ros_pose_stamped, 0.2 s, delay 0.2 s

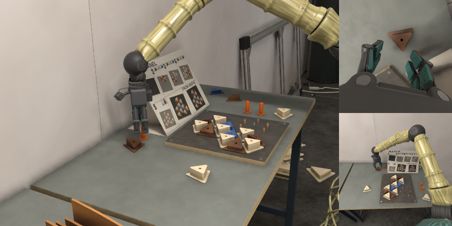R 836 -426 91, -1 1 -100, -26 -97 -1, 66. Base. Camera 1225 821 625, -35 -87 -35, -92 38 -3
pose: {position: {x: 0.8359, y: -0.4255, z: 0.0914}, orientation: {x: -0.991, y: 0.131, z: 0.008, w: 0.004}}
gripper: {position: 0.0663}
base: {forward: 0.0000, left: 0.0000, turn_left: 0.000}

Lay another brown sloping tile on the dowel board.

pose: {position: {x: 0.8624, y: -0.4379, z: 0.0582}, orientation: {x: -0.988, y: 0.155, z: 0.002, w: 0.002}}
base: {forward: 0.0001, left: 0.0000, turn_left: 0.000}
